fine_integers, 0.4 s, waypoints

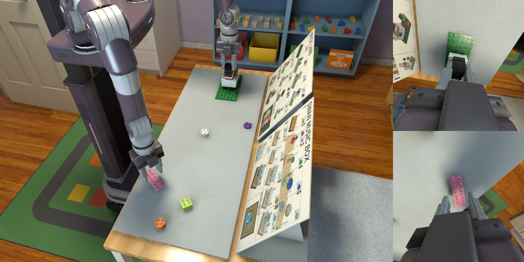R 303 -409 57, 1 0 -100, -62 -79 0, 46. L 448 127 147, 0 0 -100, -100 -5 0, 31. Base. Camera 674 -967 873, -24 67 -70, 96 28 -6
30253,-40941,5675,-29681,10288,-98,4566,44794,12746,14714,22742,-21659,-83,3065,0,0,0

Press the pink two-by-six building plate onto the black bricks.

30249,-40939,5674,-29681,10289,-95,4567,44915,12755,14433,22743,-21660,-57,0,-1,7,-1
